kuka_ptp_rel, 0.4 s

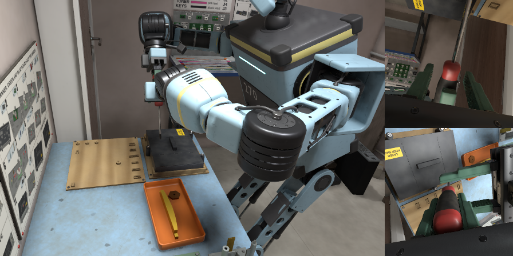R joints 108 40 -70 116 -80 75 -103, 434 -60 1062, 2 53 -85, 2 85 53, 29. L joints 113 36 -90 114 -73 37 157, 431 -41 1044, -2 -82 -57, 100 -3 2, 50. Torso joints 432. Base. Camera 599 758 1399, -30 -82 -48, -95 29 9

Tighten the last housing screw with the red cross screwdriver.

R: GRIP(0.0)
L: PTP_REL {A1 0.57, A2 6.57, A3 4.01, A4 2.06, A5 5.81, A6 5.48, A7 -6.54}
